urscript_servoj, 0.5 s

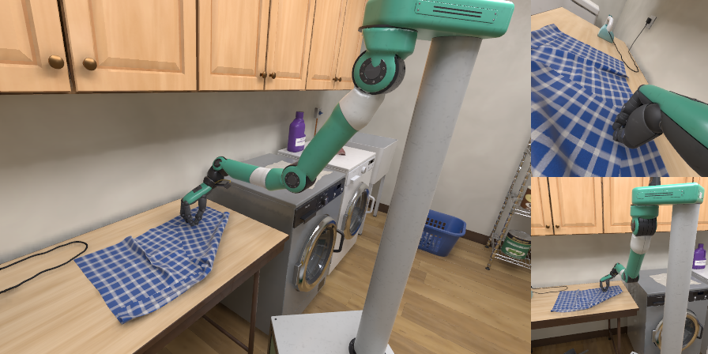R joints 44 23 64 37 -72 -68, 610 -324 766, 3 4 -100, 95 31 4, 0, tips 22 48 154, 30 66 155, 6 65 154. Camera 517 780 1393, -17 -92 -35, -99 15 8
servoj([0.7607, 0.4091, 1.1212, 0.6399, -1.2504, -1.1885])
rq_move(255)
set_thumb([0.022, 0.048, 0.154])
set_index([0.030, 0.066, 0.155])
set_middle([0.006, 0.065, 0.154])

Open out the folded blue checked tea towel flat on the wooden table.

servoj([0.7470, 0.4171, 1.1123, 0.6282, -1.2431, -1.1757])
rq_move(143)
set_thumb([0.022, 0.019, 0.154])
set_index([0.030, 0.098, 0.155])
set_middle([0.006, 0.095, 0.154])
